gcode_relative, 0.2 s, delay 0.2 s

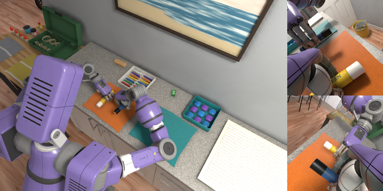R 462 -59 81, 0 0 -100, 18 98 0, 23, tips 15 28 124, 20 66 125, 4 65 125, -12 64 122. L 490 84 26, 0 0 -100, 20 98 0, 27, tips 15 -24 124, 20 -66 126, 5 -66 126, -12 -66 122. Base. Camera -25 -421 1013, 53 25 -81, 43 -90 1

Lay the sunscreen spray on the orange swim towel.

T1 G91 G1 X2.3 Y12.7 Z-5.2 A0.0 B0.0 C0.0 S8.0
T2 G91 G1 X0.0 Y0.0 Z8.2 A0.0 B0.0 C0.0 S31.6
T2 M100 (thumb) 0.0 1.9 0.4
T2 M100 (index) 0.0 -2.1 0.2
T2 M100 (middle) 0.2 -1.7 0.1
T2 M100 (ring) 0.0 -2.6 0.2
